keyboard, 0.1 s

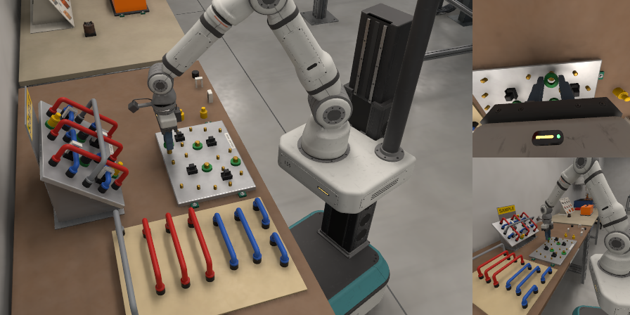R -209 926 1175, 0 100 0, -31 0 95, 29. Base. Camera 978, 0 64 77, 100 0 0

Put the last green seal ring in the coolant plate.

> f7 x1
